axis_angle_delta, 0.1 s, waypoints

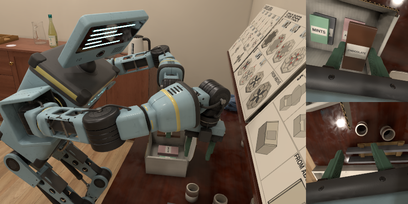R 626 -231 195, -10 -1 -99, 99 11 -10, 56. L 499 21 101, 0 0 -100, -12 99 0, 47. Base. Camera 609 -873 669, -18 88 -43, 98 22 4

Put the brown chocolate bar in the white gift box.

right position: 0.0 0.0 0.0; rotation: 0.66 -0.75 -0.07 0.6
left position: 0.4 -1.1 -2.4; rotation: -0.42 -0.80 -0.43 0.3; gripper: 4.4
base: 0.0 0.0 0.0
